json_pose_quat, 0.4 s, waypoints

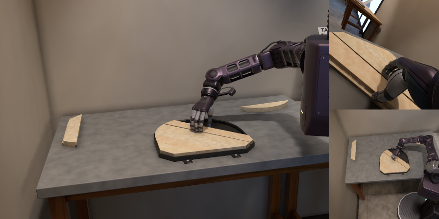R 433 -306 34, 2 18 -98, 29 94 18, 57, tips 13 4 105, 17 73 105, 3 74 106, -11 74 102, -23 75 92. Base. Camera 187 912 527, 29 -90 -32, -95 -29 -5
{"arm": {"position": [0.433, -0.306, 0.034], "rotation": [0.006, -0.146, -0.985, -0.091], "gripper": 0.057, "thumb": [0.013, 0.004, 0.105], "index": [0.017, 0.073, 0.105], "middle": [0.003, 0.074, 0.106], "ring": [-0.011, 0.074, 0.102], "little": [-0.023, 0.075, 0.092]}, "base": [0.000, 0.000, 0.000]}

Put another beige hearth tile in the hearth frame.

{"arm": {"position": [0.433, -0.303, 0.034], "rotation": [0.005, -0.148, -0.984, -0.095], "gripper": 0.043, "thumb": [0.012, 0.008, 0.104], "middle": [0.003, 0.073, 0.106], "little": [-0.023, 0.074, 0.092]}}
